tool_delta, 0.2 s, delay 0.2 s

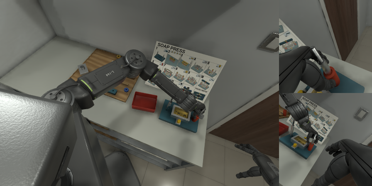R 376 503 51, -21 96 19, 31 -12 94, 81, tips 13 -10 103, 18 89 104, 3 90 105, -11 90 102, -24 88 86. L 356 661 296, 22 94 -25, -79 2 -61, 39, tips 12 -14 104, 20 -66 105, 5 -66 105, -8 -35 49, -18 -34 45. Base. Camera 753, 3 83 55, 100 -4 0

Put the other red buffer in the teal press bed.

R500500500t500500500 L503500492500500500503t500503500i500500500m500500500r500501505l500501504 B500500500
